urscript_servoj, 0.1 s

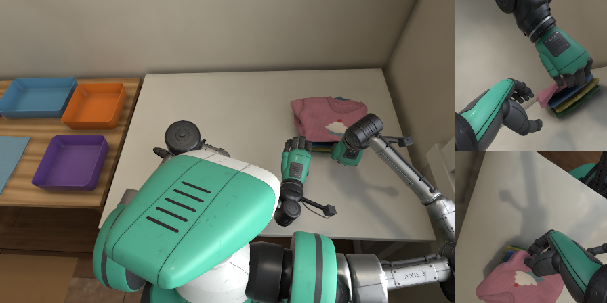R joints -31 103 69 122 92 -87 -132, 540 -316 880, 81 -6 -58, -58 5 -81, 1, tips 18 42 123, 20 59 126, 4 57 125, -13 51 121, -28 53 109. L joints 119 -9 -99 111 14 -113 105, 481 -177 884, 75 -5 -66, -66 5 -75, 52, tips 15 -13 125, 21 -80 125, 4 -80 126, -12 -80 121, -27 -82 110. Torso joints 82. Base. Camera -11 -117 1642, 52 18 -84, 20 -98 -9
servoj([-0.5416, 1.7936, 1.2060, 2.1281, 1.6074, -1.5243, -2.3009]) # right
rq_move(253) # right
set_thumb([0.018, 0.042, 0.123]) # right
set_index([0.020, 0.059, 0.126]) # right
set_middle([0.004, 0.057, 0.125]) # right
set_ring([-0.013, 0.051, 0.121]) # right
set_little([-0.028, 0.053, 0.109]) # right
servoj([2.0756, -0.1526, -1.7342, 1.9356, 0.2376, -1.9718, 1.8352]) # left
rq_move(117) # left
set_thumb([0.015, -0.013, 0.125]) # left
set_index([0.021, -0.080, 0.125]) # left
set_middle([0.004, -0.080, 0.126]) # left
set_ring([-0.012, -0.080, 0.121]) # left
set_little([-0.027, -0.082, 0.110]) # left
set_torso([0.082])
set_base([0.000, 0.000, 0.0000])

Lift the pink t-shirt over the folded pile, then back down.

servoj([-0.5403, 1.7933, 1.2070, 2.1279, 1.6086, -1.5256, -2.3012]) # right
rq_move(255) # right
set_thumb([0.019, 0.066, 0.111]) # right
set_index([0.020, 0.040, 0.119]) # right
set_middle([0.005, 0.049, 0.121]) # right
servoj([2.0400, -0.1423, -1.7202, 1.9074, 0.1927, -1.9388, 1.7940]) # left
set_thumb([0.015, -0.014, 0.124]) # left
